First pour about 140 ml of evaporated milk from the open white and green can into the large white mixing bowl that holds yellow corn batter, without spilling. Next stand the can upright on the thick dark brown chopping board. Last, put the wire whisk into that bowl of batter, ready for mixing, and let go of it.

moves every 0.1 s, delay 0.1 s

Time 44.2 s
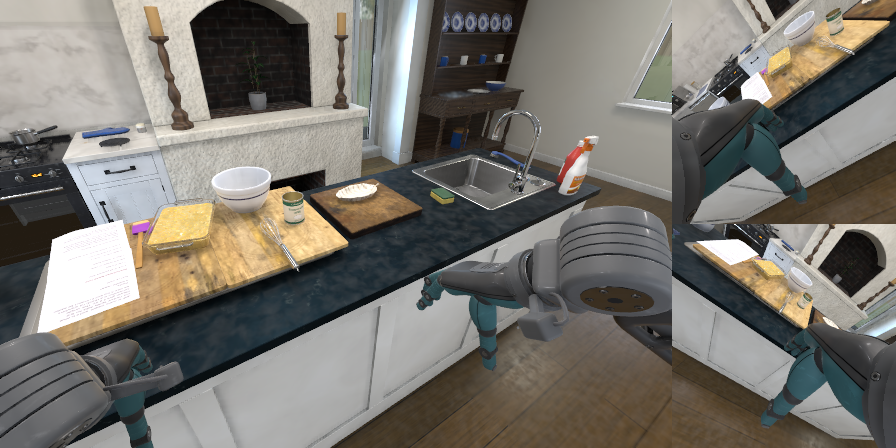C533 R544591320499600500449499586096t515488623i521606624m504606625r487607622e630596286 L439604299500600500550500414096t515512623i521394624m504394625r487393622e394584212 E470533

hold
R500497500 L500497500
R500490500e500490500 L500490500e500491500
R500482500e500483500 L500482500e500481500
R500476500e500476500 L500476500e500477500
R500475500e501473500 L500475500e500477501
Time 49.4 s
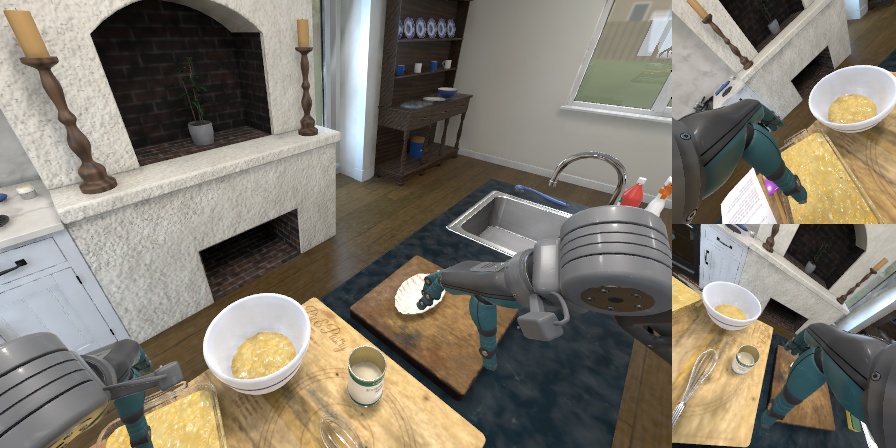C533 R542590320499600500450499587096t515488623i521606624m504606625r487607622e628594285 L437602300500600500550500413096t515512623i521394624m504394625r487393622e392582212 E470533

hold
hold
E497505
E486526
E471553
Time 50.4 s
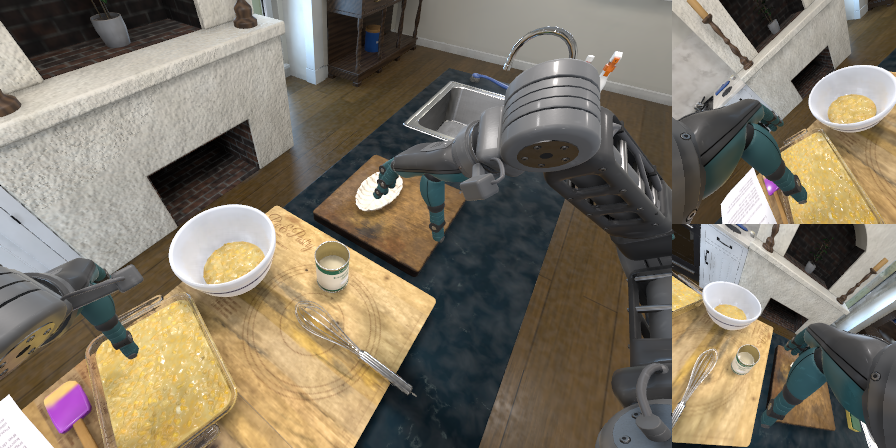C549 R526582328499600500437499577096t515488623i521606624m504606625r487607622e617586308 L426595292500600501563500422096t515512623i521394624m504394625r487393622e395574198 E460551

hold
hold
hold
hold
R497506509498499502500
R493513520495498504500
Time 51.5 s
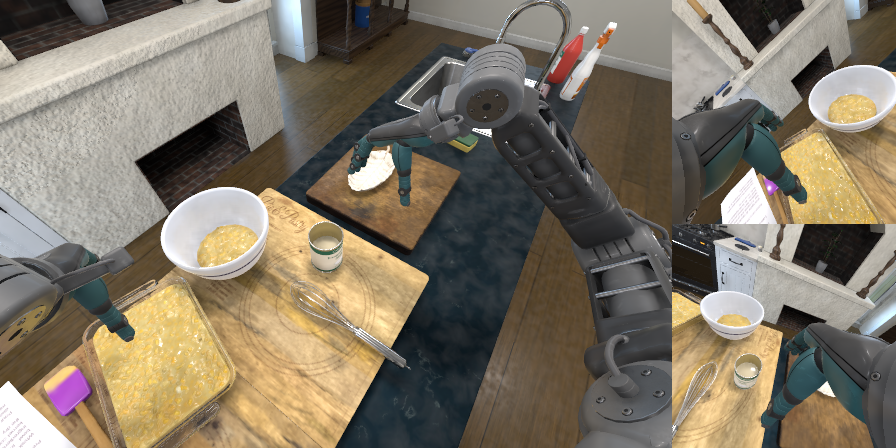C552 R516595348482596479429502570096t515488623i521606624m504606625r487607622e609602310 L424593290500600501566500424096t515512623i521394624m504394625r487393622e396573195 E459553

R488531527487495512500
R488531524487495512500
R488531520487495512500
R487532515487496512500
R487533511487496512500
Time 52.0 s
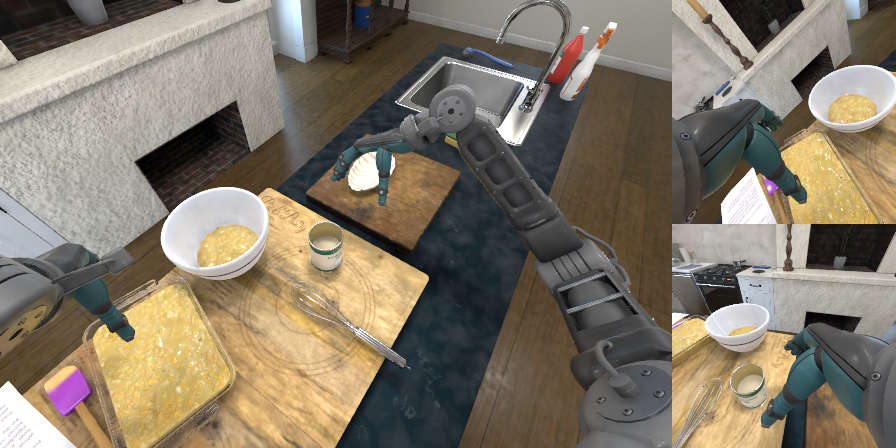C552 R510610358467583456422502562096t515488623i521606624m504606625r487607622e601612308 L424593290500600501566500424096t515512623i521394624m504394625r487393622e396573195 E459553

R487531505488496511500
R488526499490497509500
R491520495494498506500
R493514494497499503500
R496507496
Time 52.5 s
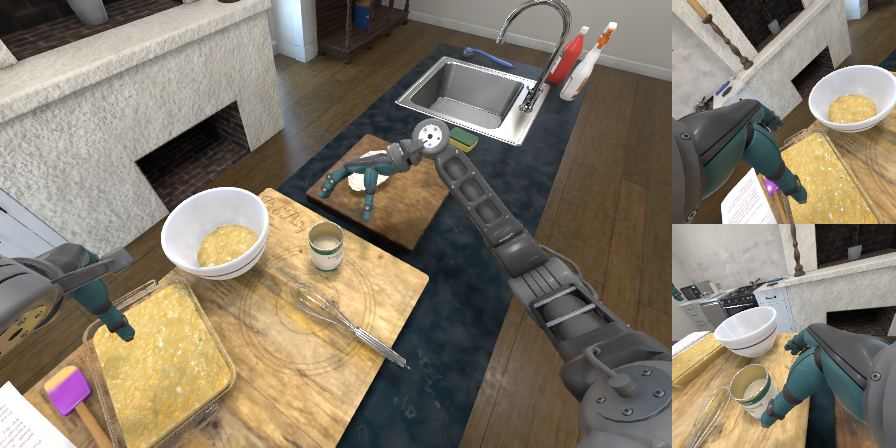C552 R503624358458568440418500557096t515488623i521606624m504606625r487607622e593622305 L424593290500600501566500424096t515512623i521394624m504394625r487393622e396573195 E459553

hold
hold
hold
R496507492t500503501i500498501m500499500r500497500
R491516484t500512503i500493502m500496500
R487523478t500505501i500497501m500498500
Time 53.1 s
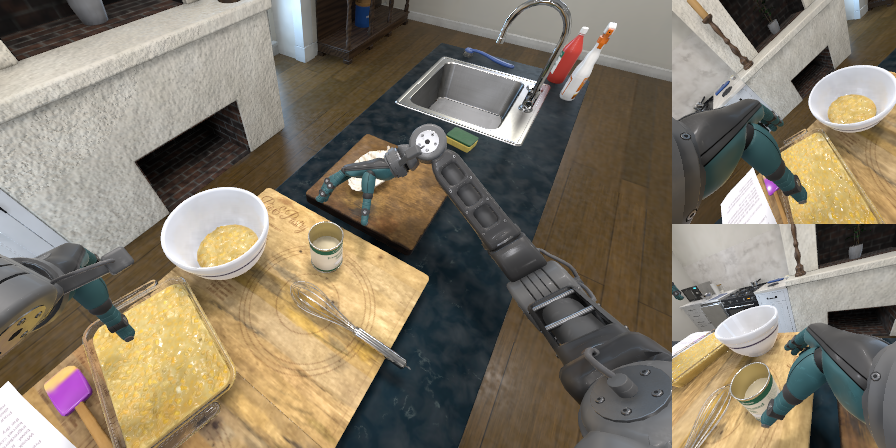C552 R502626356457568440418500557096t515488623i521605624m504606625r487606622e593624303 L424593290500600501566500424096t515512623i521394624m504394625r487393622e396573195 E459553

R485525476t500498500i500501500m500498500
R486523478
R488519482i500501500
R492514487
R494509492
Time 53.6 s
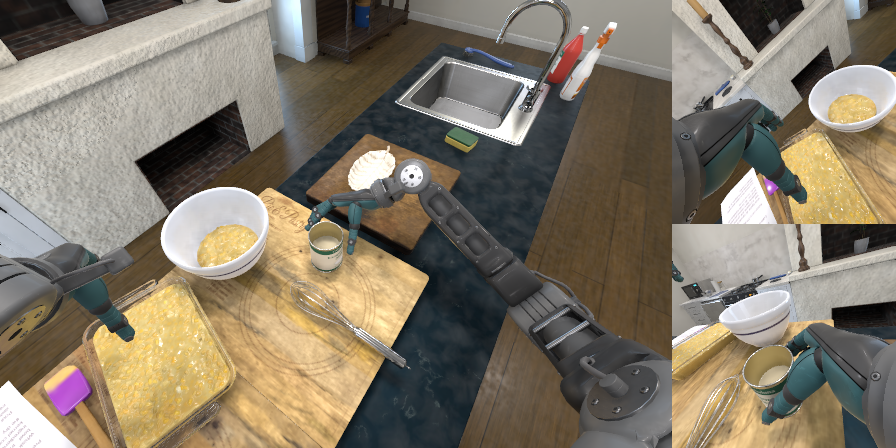C552 R494638344458568440418500557096t515490624i521603625m504603625r488604622e593631295 L424593290500600500566500424096t515512623i521394624m504394625r487393622e396573195 E459553

R497504496
hold
hold
hold
Rt500514501i500487500m500488500r500488500
hold
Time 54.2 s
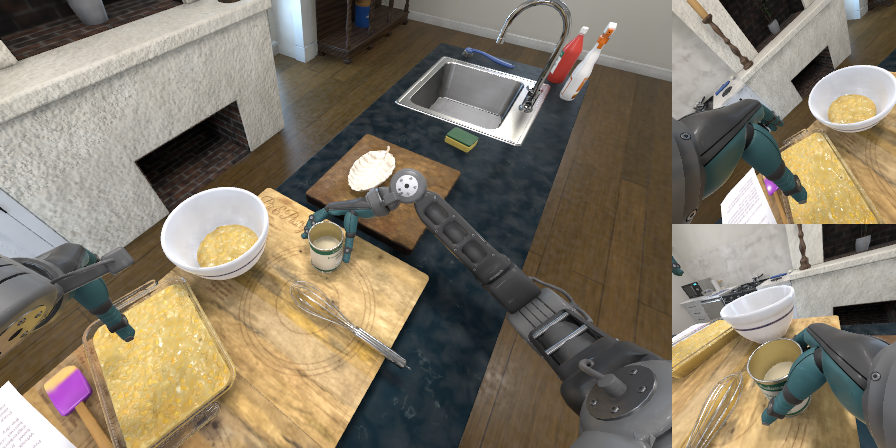C552 R493640343457568440418500557096t515490624i521603625m504603625r488604622e593631294 L424593290500600501566500424096t515512623i521394624m504394625r487393622e396573195 E459553

Rt500511500i500490500m500488500r500489500
Rt500509499i500489500m500488500r500488500
Rt500501500i500498500m500501500r500494500
Rt500510501i500495500m500500499
Rt501524500i500490500m500497500
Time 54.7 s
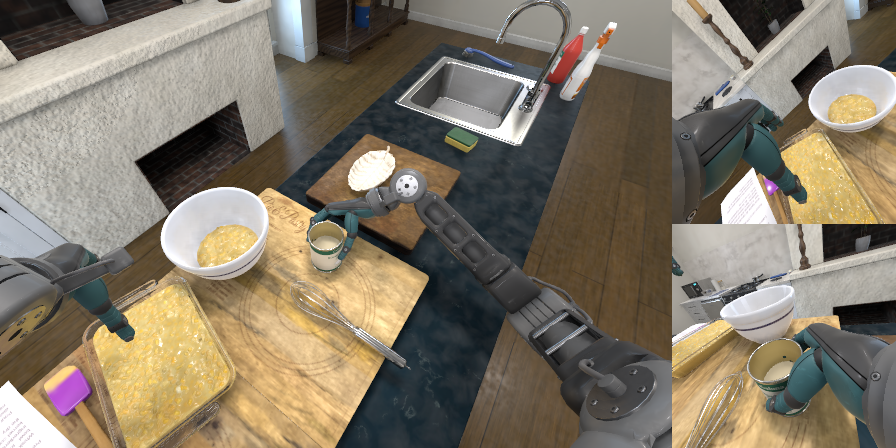C552 R493640343457568440418500557069t515503624i521587626m504588626r488585622e593631294 L424593290500600501566500424096t515512623i521394624m504394625r487393622e396573195 E459553

Rt502531497i499484499m500493499
R500495500t502528497
R499485500t502529496i499481499m500491499r500497500
R498471501t502528496m500490499r500495500
R496460503
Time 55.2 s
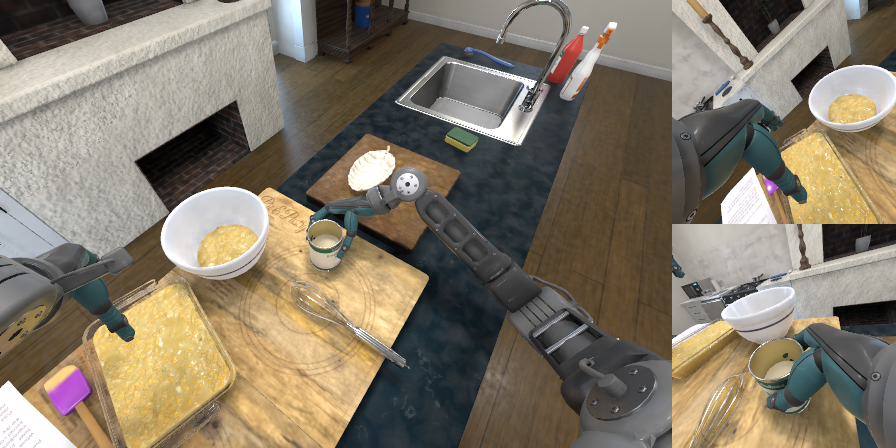C552 R493637342458567440418500557067t515507625i520589625m504589625r487586622e593631295 L424593290500600500566500424096t515512623i521394624m504394625r487393622e396573195 E459553

R492454504500502500500
R487452504500504500500
R479455506500506500500
R472460509500508500500
R465467512501508500500
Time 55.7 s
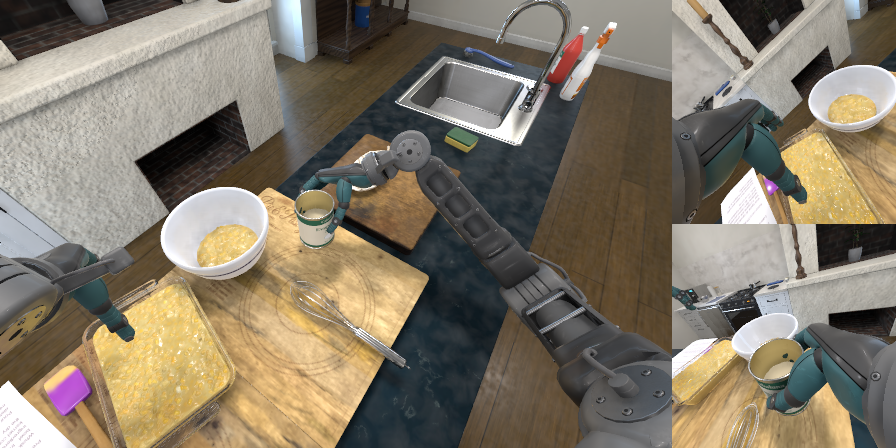C552 R487614345455568442421500562066t515507625i520588626m503588625r487585622e589624305 L424593290500600501566500424096t515512623i521394624m504394625r487393622e396573195 E459553

R460474514503508500500
R457481515506509499500
R457486516510508498500
R459490516513507496500
R461493516515507495500
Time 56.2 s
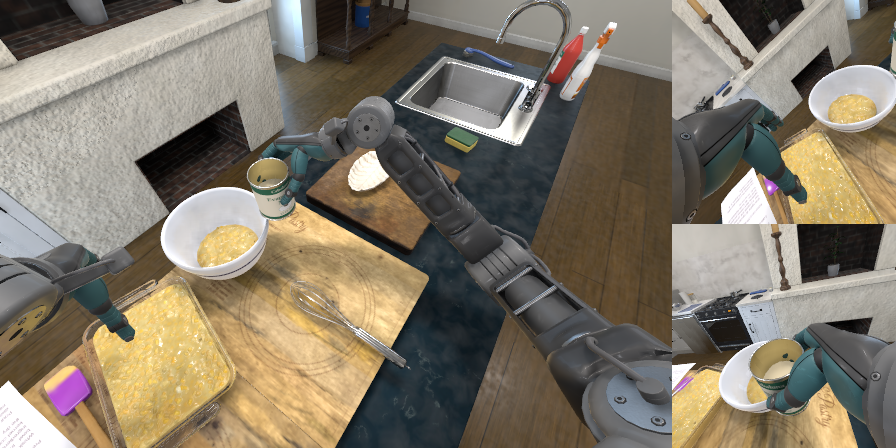C552 R466602352448573455431496573066t515507625i520588626m503588625r487585622e572617315 L424593290500600500566500424096t515512623i521394624m504394625r487393622e396573195 E459553

R464496514516506495500
R467499512517505494500
R473500511516504494500
R479501509513503495500
R484502506510502496500
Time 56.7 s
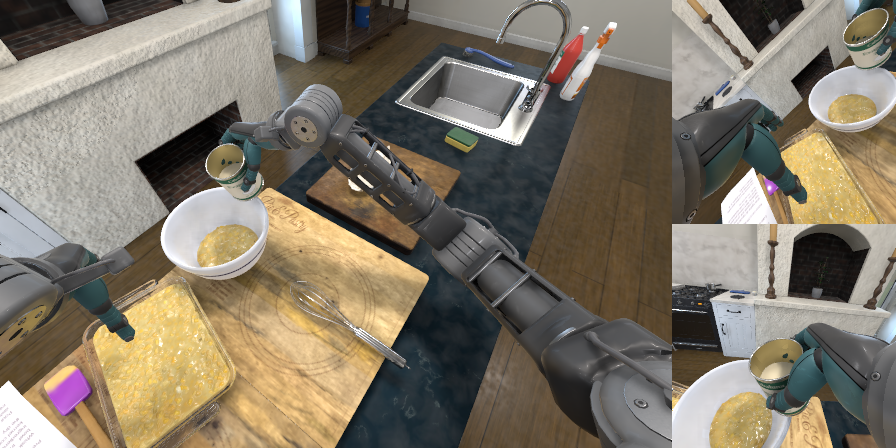C552 R448600361454587483438482576066t515507625i520588626m503588625r487584622e557611319 L424593290500600500566500424096t515512623i521394624m504394625r487393622e396573196 E459553

R489502504508502497500t500529496i500481499r500496499
R494501502505501498500
hold
hold
hold
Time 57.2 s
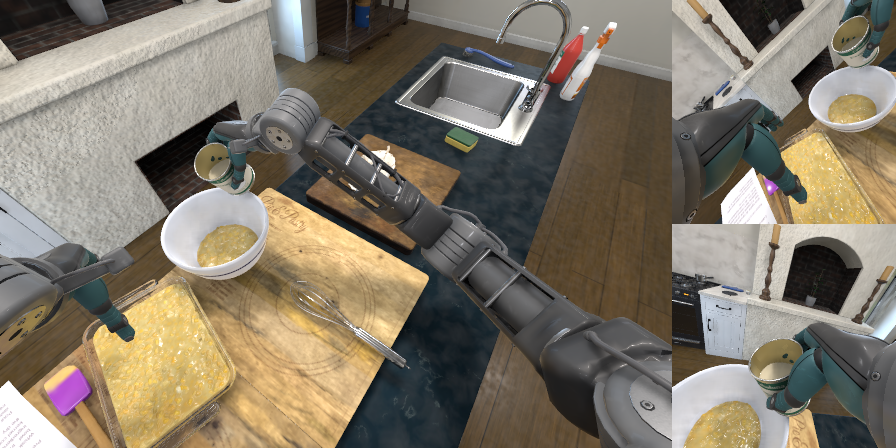C552 R442601363458590495438476575066t515506625i521587626m503588625r487584621e553609319 L424593290500600501566500424096t515512623i521394624m504394625r487393622e396573195 E459553

R501500500506500497500
R502501499512500495500
R502501497514500494500
R502501496514500494500
R501500497514500494500
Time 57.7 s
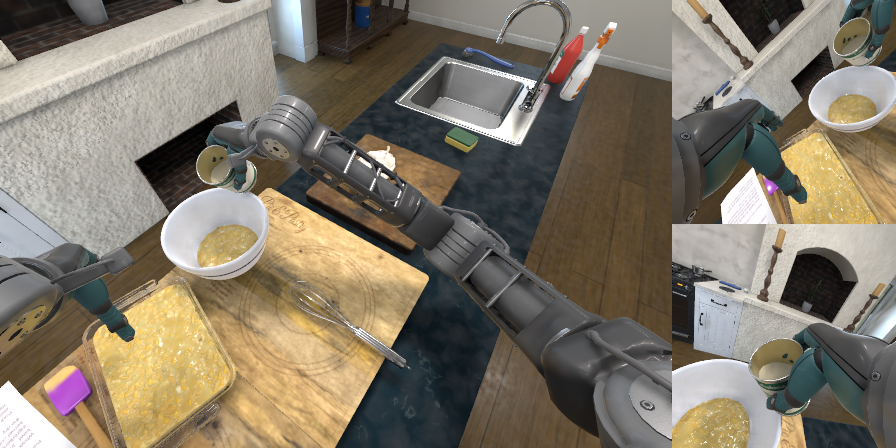C552 R443602363463593507437469571066t515506625i521587626m503588625r487584621e554609320 L424593290500600501566500424096t515512623i521394624m504394625r487393622e396573195 E459553

R501500497513500493500t502532495i500480498m501490499r501495500
R500500498513500493500
R499501498513500494500
R499501498511500495500
R499501498508500496500
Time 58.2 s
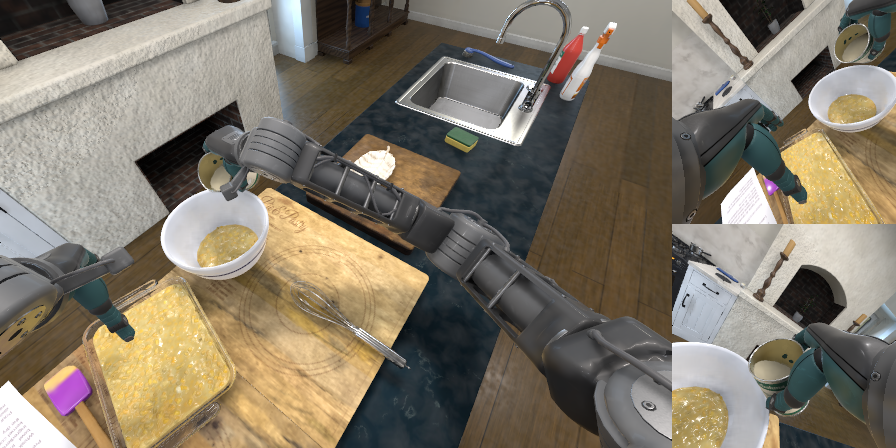C552 R444602362474592531433460562066t516506625i521587625m504587625r487583621e554608320 L424593290500600501566500424096t515512623i521394624m504394625r487393622e396573195 E459553

R499501499507500497500
R499501499507500497500
R500501499507500497500
R499501498507500497500
R499502498506500497500
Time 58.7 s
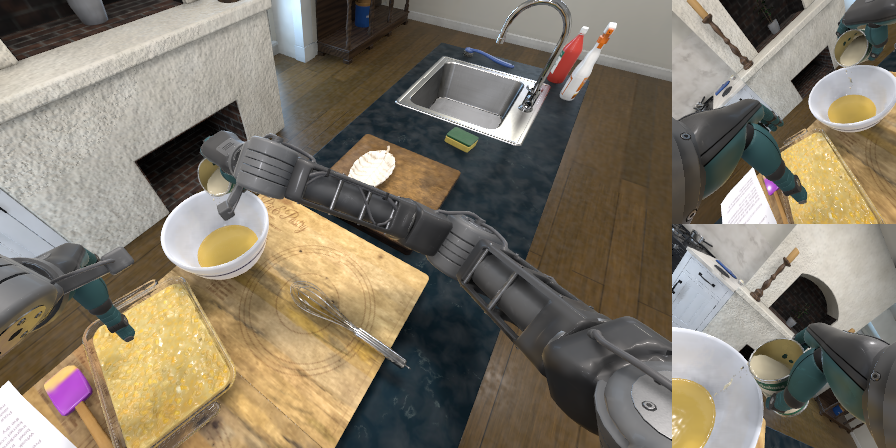C552 R444603362480588543430456557066t516506625i521587625m504587625r488583621e554608320 L424593290500600501566500424096t515512623i521394624m504394625r487393622e396573195 E459553

R499502498506500497500
R499502499507500497500
R499502499507500497500
R499502498507500497500
R499502497507500497500
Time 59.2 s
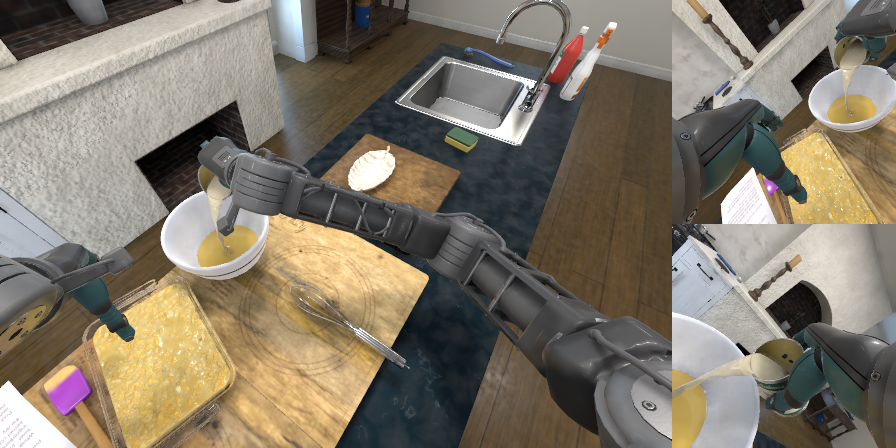C552 R444604362485583554428453551066t516506625i521587625m504587625r488583621e554609320 L424593290500600501566500424096t515512623i521394624m504394625r487393622e396573195 E459553

R499503497506500497500
R499503498506500496500
R499503498507500496500
R499502498507500497500
R499502497506500497500
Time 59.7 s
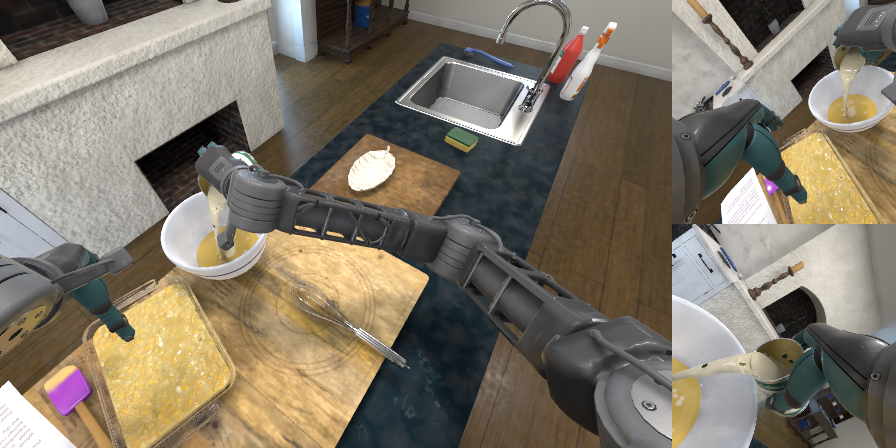C552 R443605361490576564425452545066t516506625i521587625m504587625r488583621e554609319 L424593290500600501566500424096t515512623i521394624m504394625r487393622e396573195 E459553

R499501498506500497500
hold
R500500500
hold
hold
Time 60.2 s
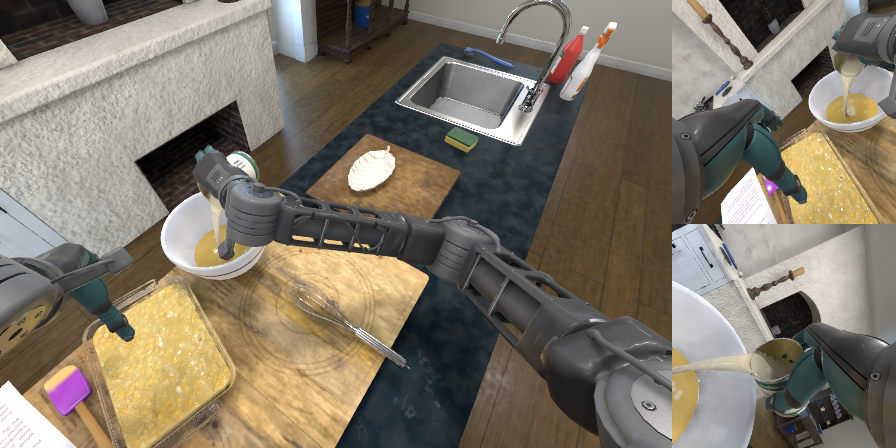C552 R443606360493571570423451541066t516506625i521587625m504587625r488583621e553610319 L424593290500600501566500424096t515512623i521394624m504394625r487393622e396573195 E459553

hold
R500499500499500500500
R501496502494500503500
R502492505487500506500
R503490506483500508500
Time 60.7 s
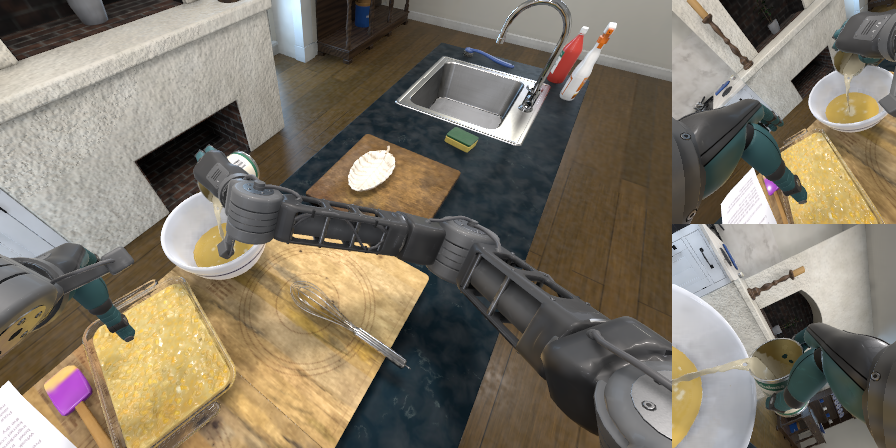C552 R443605360491574567424452543066t516506625i521587625m504587625r488583621e553609319 L424593290500600501566500424096t515512623i521394624m504394625r487393622e396573195 E459553

R502489505483500508500e502494504
R502490504483500508500
R502490505484500508500
R502492504484500508500
R501493503483500508500
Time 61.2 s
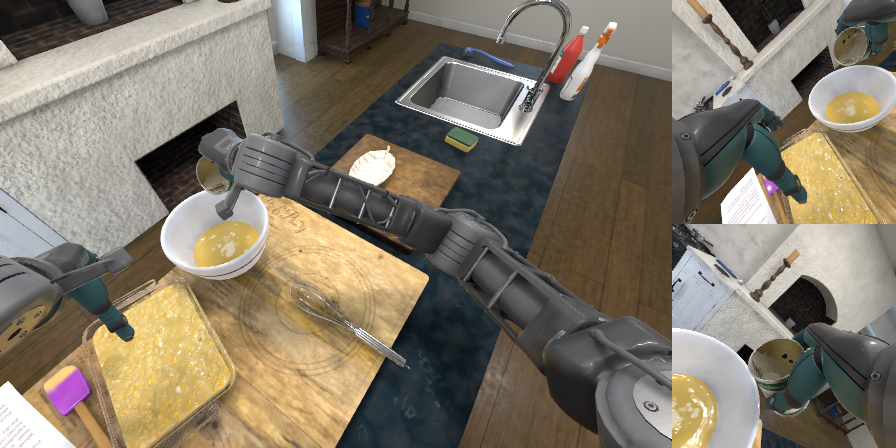C552 R444601362479589541430457557066t516506625i521587625m504587625r488583621e554607321 L424593290500600501566500424096t515512623i521394624m504394625r487393622e396573195 E459553

R501494502484500507500
R501495502487500506500
R500497501493500503500
R500499501498500501500
R500499500
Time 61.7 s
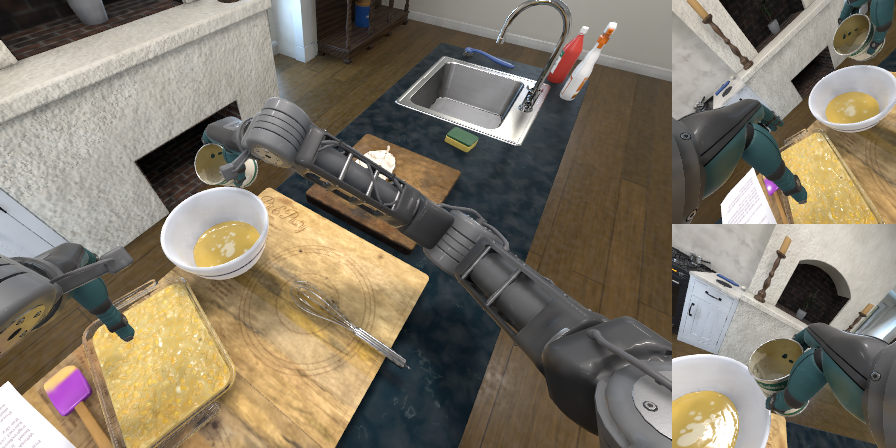C552 R444598362469593519435465567066t516506625i521587625m504587625r488583621e553607320 L424593290500600501566500424096t515512623i521394624m504394625r487393622e396573195 E459553

hold
hold
hold
hold
hold
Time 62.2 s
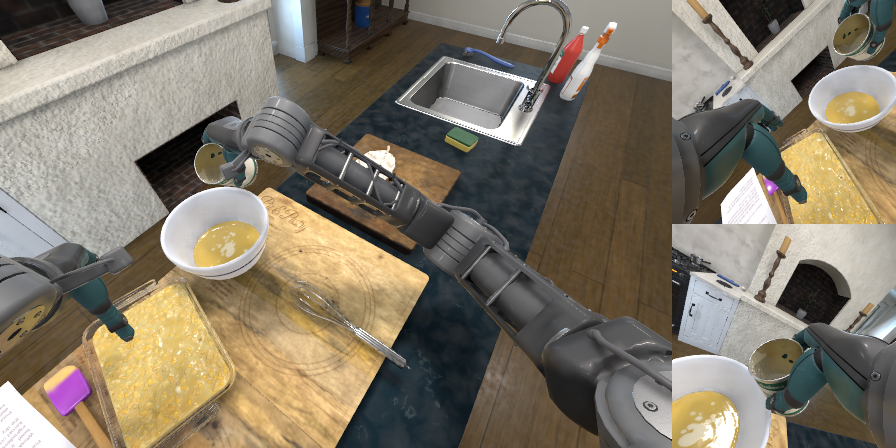C552 R444598362469593519435465567066t516506625i521587625m504587625r488583621e553607320 L424593290500600501566500424096t515512623i521394624m504394625r487393622e396573195 E459553

R502499501496500502500
R506497502492500504500
R514496505489501505500
R521497507486501506500
R530499509484501507500
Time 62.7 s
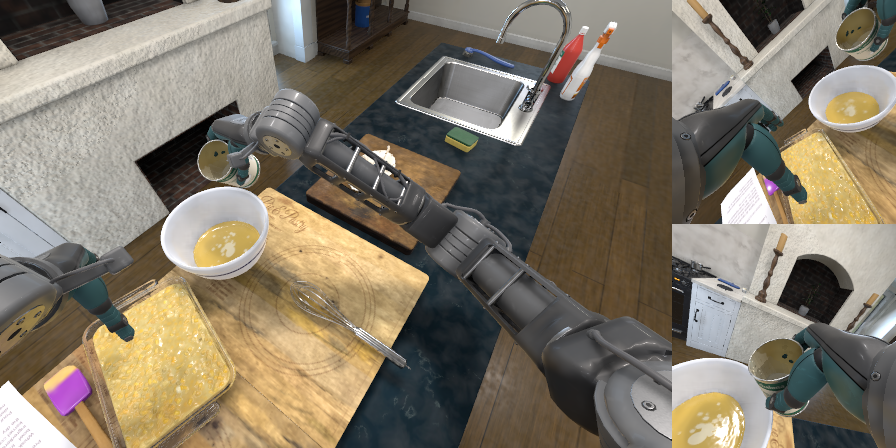C552 R447597363464593509437469571066t516506625i521587625m504587625r488583621e555608320 L424593290500600501566500424096t515512623i521394624m504394625r487393622e396573195 E459553

R538500510483501508500
R545502512484501508500
R549504514485501507500
R552506514486501506500
R553508514487501506500
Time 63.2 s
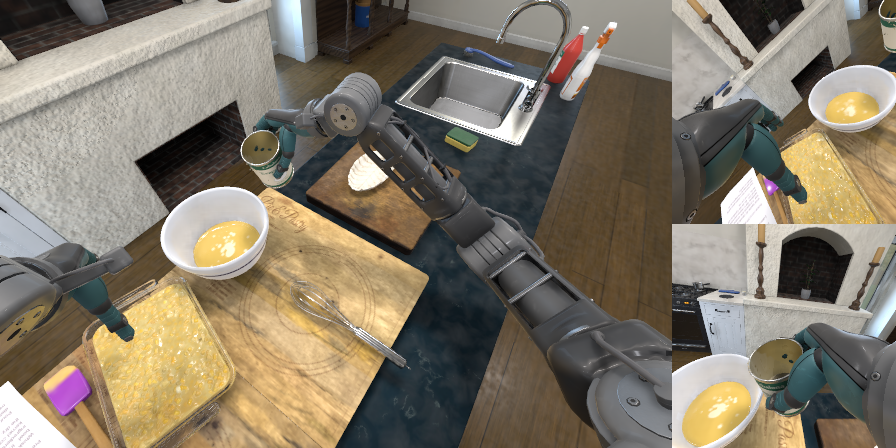C552 R467598368451586483442482579066t516506625i521587625m504587625r488583621e571612319 L424593290500600501566500424096t515512623i521394624m504394625r487393622e396573195 E459553

R553510514489501506500
R552512514490501505500
R551514514491501504500
R551515514492501503500
R551518514493502503500
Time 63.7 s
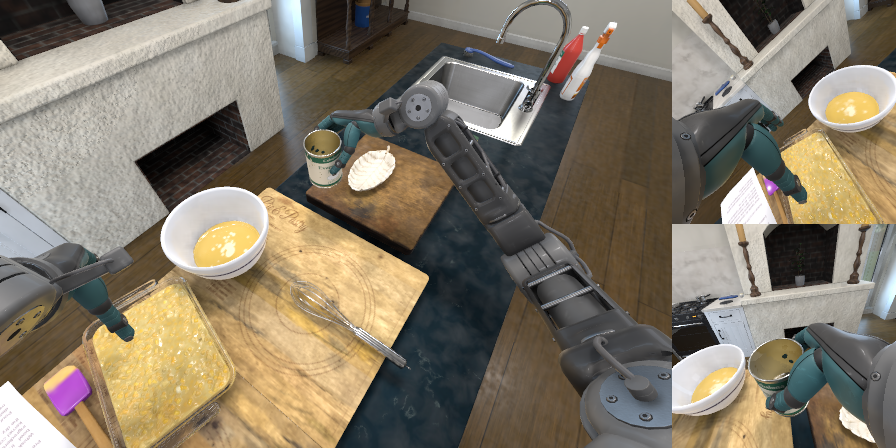C552 R495603375442575468445493583066t516506625i521587625m504587625r488583621e590615312 L424593290500600501566500424096t515512623i521394624m504394625r487393622e396573195 E459553

R550520514494502503500
R548522514496501502500
R546524514498501501500
R544529513
R541534512500501499500
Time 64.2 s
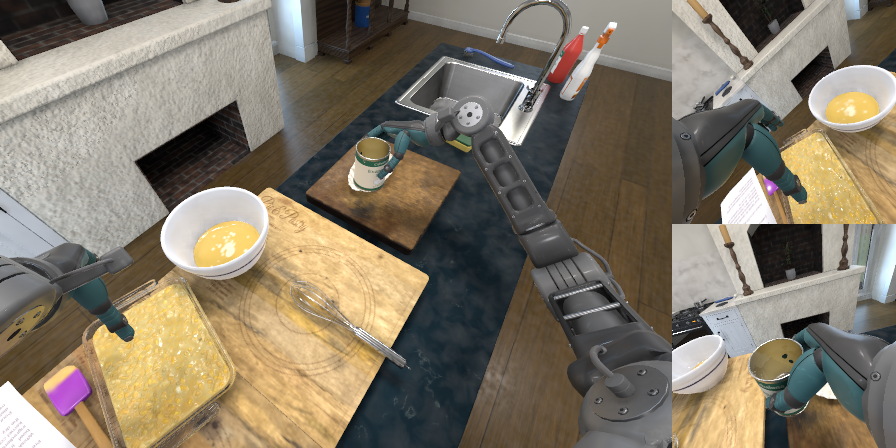C552 R522614382438569463447498585066t516506625i521587625m504587625r488583621e601617305 L424593290500600501566500424096t515512623i521394624m504394625r487393622e396573195 E459553

R536539510500501499500
R530542509500501500500
R520542506500501500500
R511537504
R505529502
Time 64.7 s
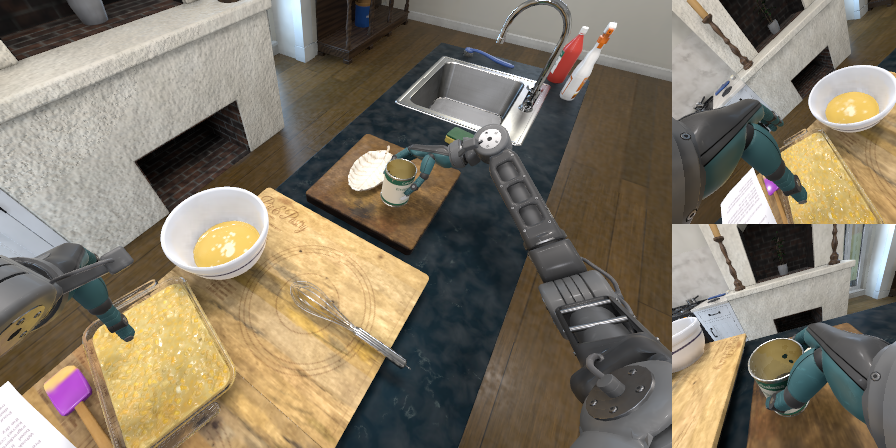C552 R539635387437569464449498586066t516506625i521587625m504587625r488583621e603622299 L424593290500600501566500424096t515512623i521394624m504394625r487393622e396573195 E459553

R503521501
R501513500
R500507500
R500503500
hold
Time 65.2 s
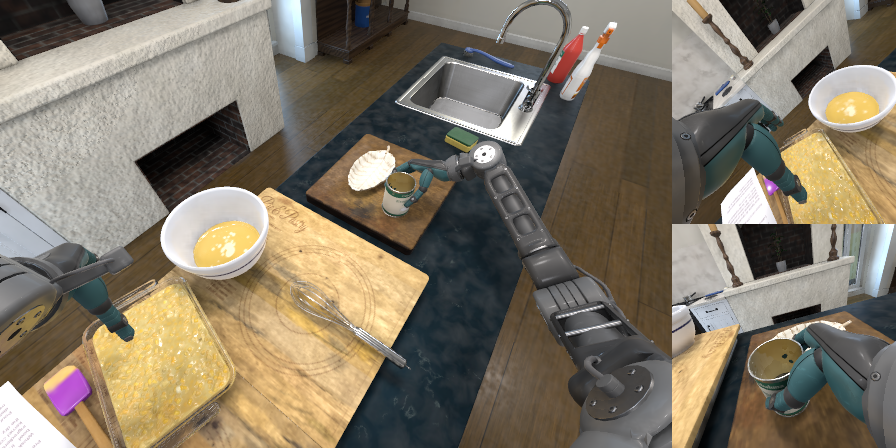C552 R541645388437569464449498586066t517506625i521587626m504587625r488583621e602624298 L424593290500600501566500424096t515512623i521394624m504394625r487393622e396573195 E459553

hold
R500500500500500500500
hold
hold
hold
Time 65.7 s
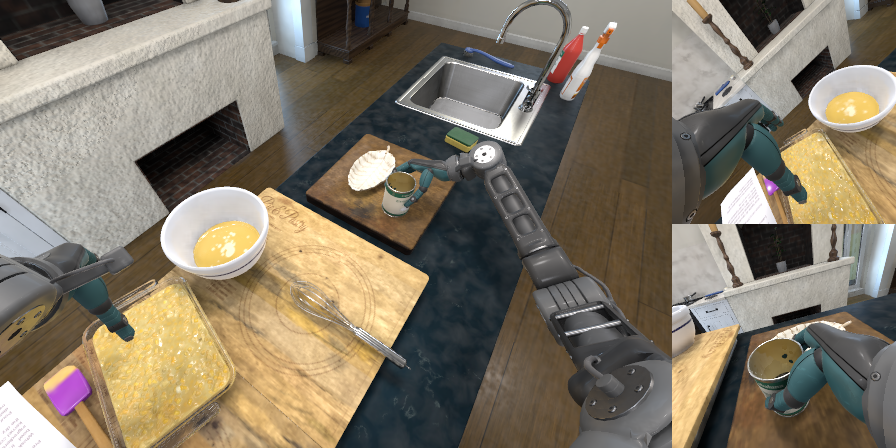C552 R541645388437569464449498586066t517506625i521587625m504587625r488583621e602624298 L424593290500600501566500424096t515512623i521394624m504394625r487393622e396573195 E459553

R500500500
hold
hold
hold
Rt499524498i499486499m500493499r500497500 L511503499500502500500t500494501i500506501m500507500r500507500
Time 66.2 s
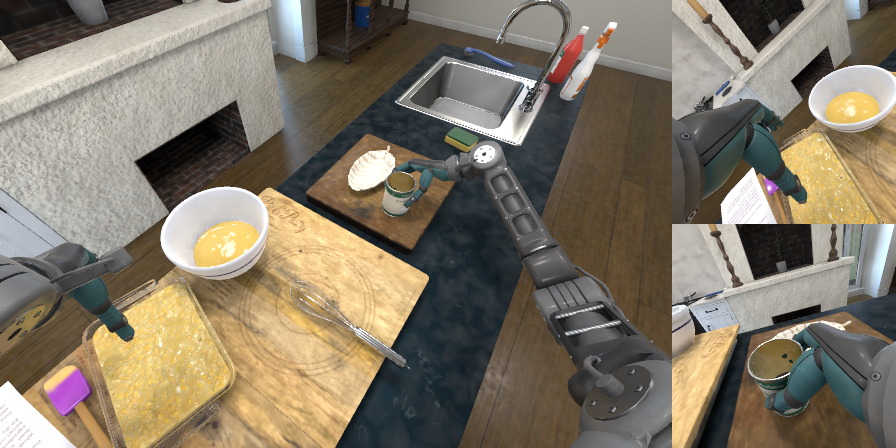C552 R541645388437569464449498586066t517506625i521587625m504587625r488583621e602624298 L424593290500600501566500424096t515512623i521394624m504394625r487393622e396573195 E459553

Rt500507500i500496500m500498500r500499500 L523506499500504500500t500489501i500512501m500512500r500512500
Rt500499500i500501500m500501500r500501500 L535510499500506501500t500487501i500514501m500512500r500512500
Rt500497500i500503500m500504500r500504500 L543512499500508501500t500488500i500511500m500512500r500512500
Rt500495500i500505500m500506500r500507500 L548514499500510501500t500488500i500511500m500512500r500512500
Rt499489500i500515500m500513500r500517500 L550515499500511500500t500488500i500511500m500512500r500512500
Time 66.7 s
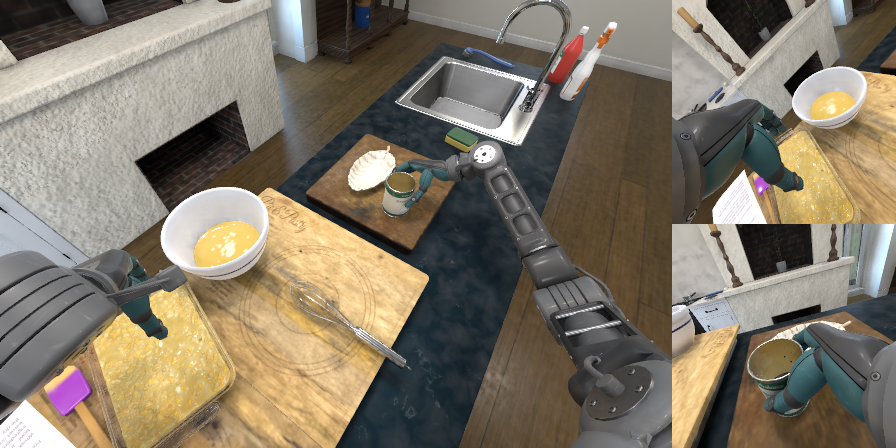C552 R541645388437569464449498586071t517503624i521589625m504589625r488584621e602624298 L438597290499600501559501419074t515498624i521410626m504408625r488408622e398575200 E459553

Rt499490500i500511500r500515500 L551516498499512500500t500495500i500502500m500501500r500506500e511506520
L550517498499513501500t500486499i500506500m500503500r500504500e511503520
Rt499499500 L549517499500514501500t500499500i500502500
R501499500 L549518499500515501500t501489499i500509499m500507499
R506494503i500504499 L549518499500516501500t500504500i500500499m500503500
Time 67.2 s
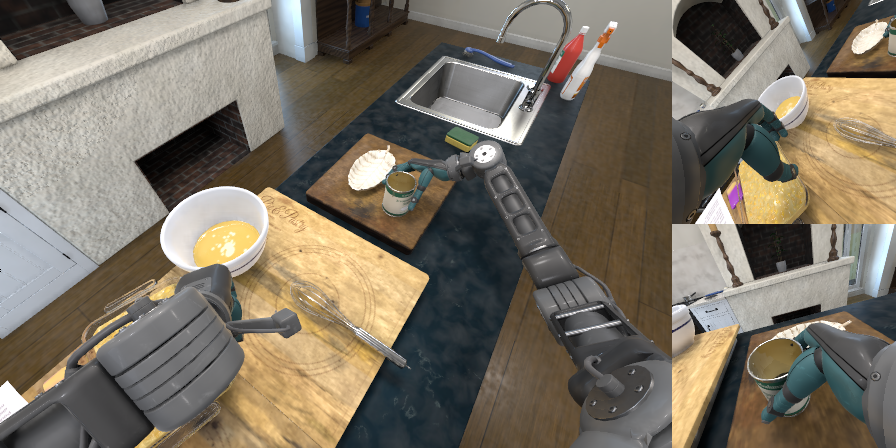C552 R541645388437569464449498586093t516492624i521598627m504602625r487601622e602624298 L465605289498600500539501408048t515482624i521421626m504418625r488419622e404578211 E459553

R512488506i500504499 L548519499500516500500i500498500m500501500
R517478510i500503499 L546520499500516500500
R520470512 L544520499500517501500
R521464513 L543520499500517501500
R520461512 L542520499500517501500e516505515
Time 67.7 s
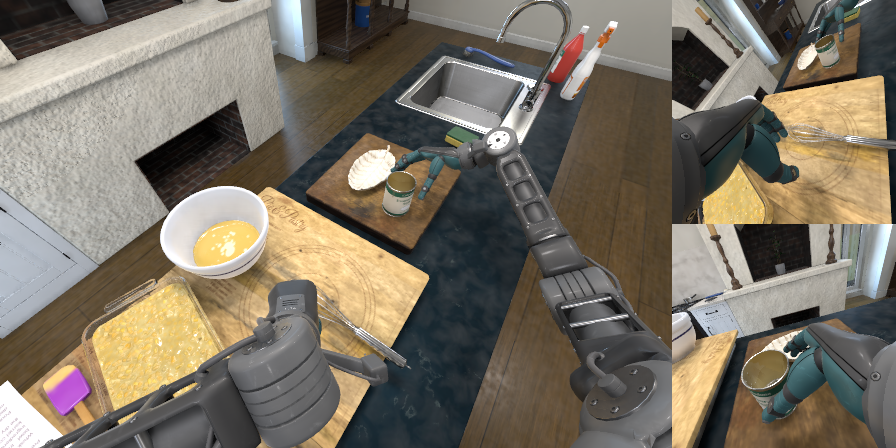C552 R548636392437569464449498586094t515492624i521601626m504602625r487601622e604619301 L490615288496600501509502400050t515486624i521420625m504421625r488420622e413583222 E459553

R516464509 L540521498500518501500
R511469506 L537521499500518501500
R507477503499500499500 L535522499500518500500
R504484502 L534522499500518500500
R502492501500500500500 L531523499500518501500
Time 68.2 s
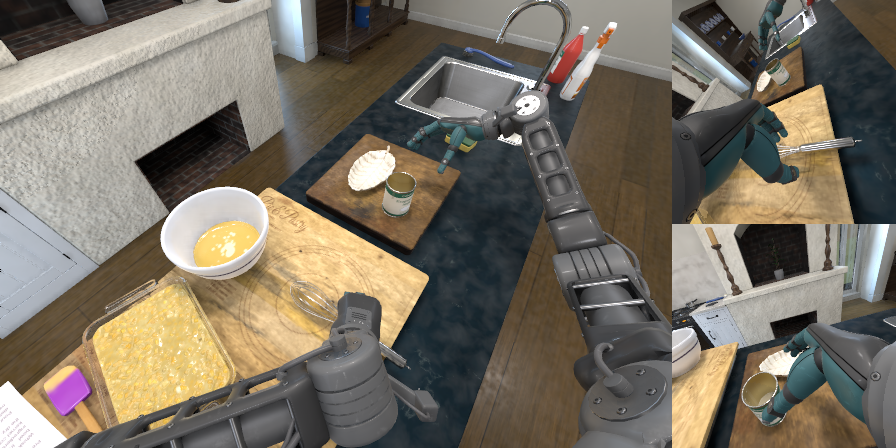C552 R555619396437569464449499586095t515492624i521601626m504602625r487601622e606610307 L511627287495600503476501403050t515486624i521420625m504421625r488420622e422587229 E459553

L527523499500518501500
L520521499500516501500
L514519500500513501500e507512501
L508516500500509500500e505517497
L504513500500505500500e503516496
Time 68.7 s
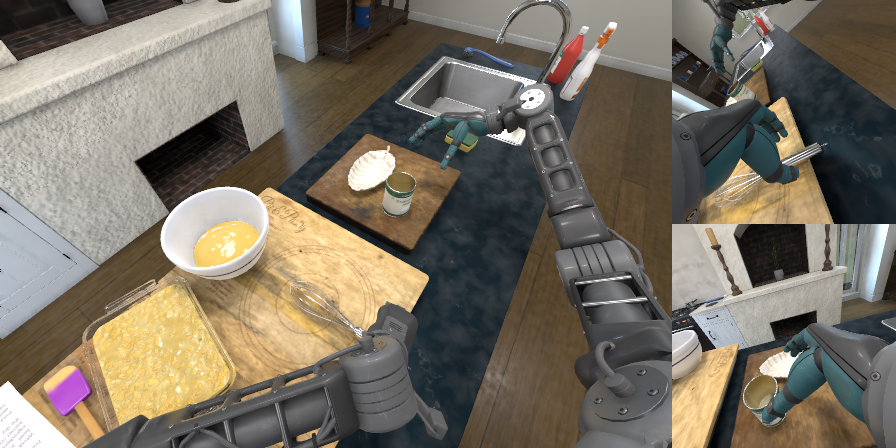C552 R556617396438569464449499586095t515492624i521601626m504602625r487601622e606609307 L524639287493600505448500415050t515486624i521420625m504421625r488420622e429592232 E459553

L501506500500502500500
L500502500
hold
hold
Lt500499500r500503500
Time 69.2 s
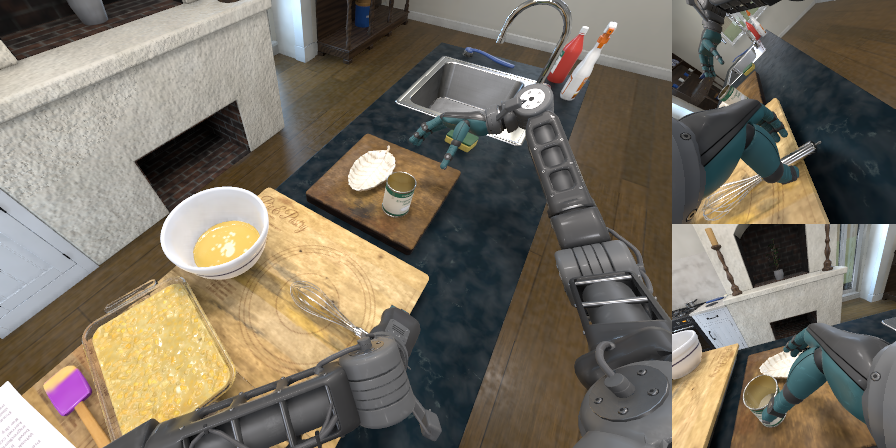C552 R556617396437569464449498586095t515492624i521601626m504602625r487601622e606609307 L525642287493600505444500417050t515486624i521420625m504421625r488420622e429596231 E459553

L500502500t500492500i500504500m500502500
L500505501t500497500i500503500m500503500
L500506501t500490499i500506500m500503500
L500506501t500501500i500501500m500501500
L500506501
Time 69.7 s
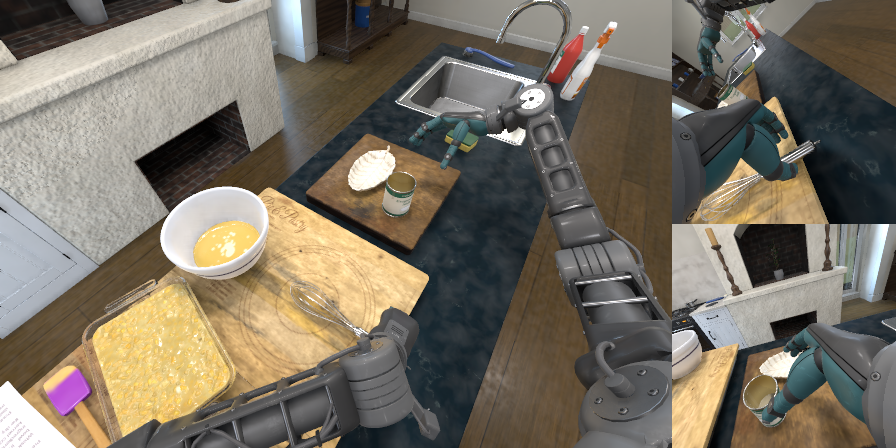C552 R556617396437569464449498586095t515492624i521601626m504602625r487601622e606609307 L525644287493600505444500417041t515480624i521424625m504424625r488423622e429597231 E459553

L500506501
L500505501
L500505501t500501500
L500506501
L500506500
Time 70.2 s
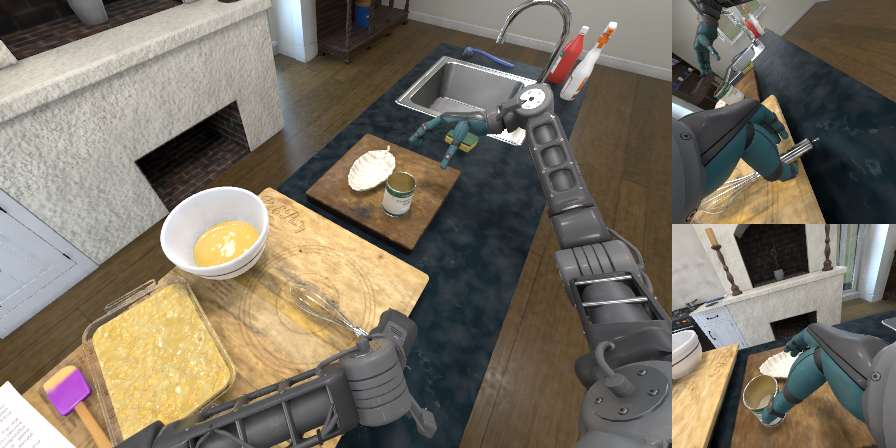C552 R556617396437569464449499586095t515492624i521601626m504602625r487601622e606609307 L525647288493600505444500417043t515482624i521424625m504424625r488423622e430598230 E459553

L499506500
L499506500
L499506500
L500505500
L500505500
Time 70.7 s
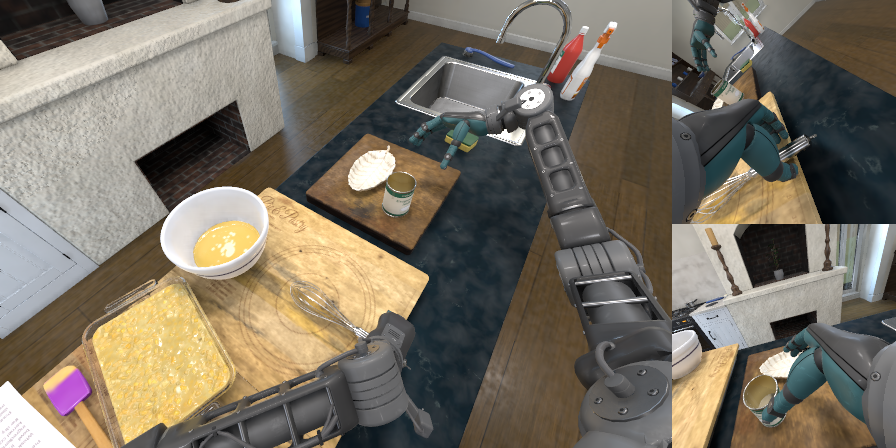C552 R556617396437569464449499586095t515492624i521601626m504602625r487601622e606609307 L525650288493600505444500417043t515482624i521424625m504424625r488423622e430600230 E459553

L500500500i500499500
hold
Li500498500
Li500499500
hold
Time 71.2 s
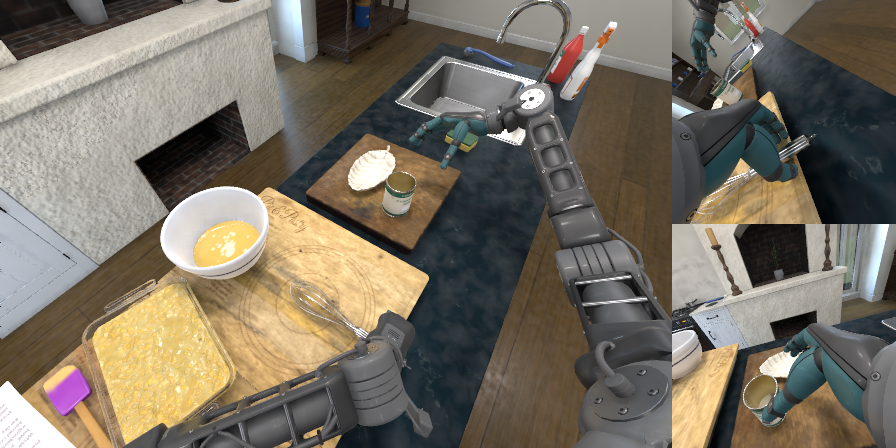C552 R556617396437569464449499586095t515492624i521601626m504602625r487601622e606609307 L525650288493600505444500417044t515483624i521424625m504424625r488423622e430600230 E459553

hold
Lt500495500i500504500m500505500r500505500
hold
Li500505500m500505500r500505500
Lt500497500i500504500m500505500r500505500
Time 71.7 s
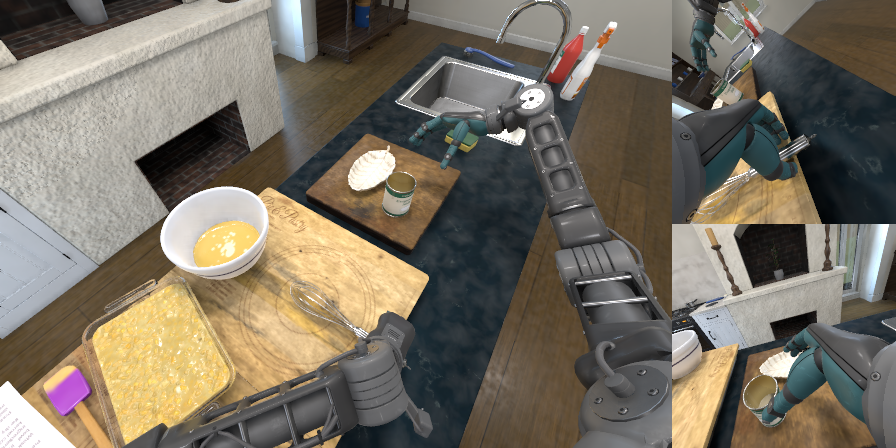C552 R556617396437569464449499586095t515492624i521601626m504602625r487601622e606609307 L525650288493600505444500417036t515479624i521427625m504428625r488427622e430600230 E459553

Lt500497500i500504500m500505500r500505500
Lt500497500i500504500m500505500r500505500
Lt500496500i500505500m500505500r500505500
Lt500496500i500505500m500505500r500505500
Lt500496500i500505500m500505500r500505500
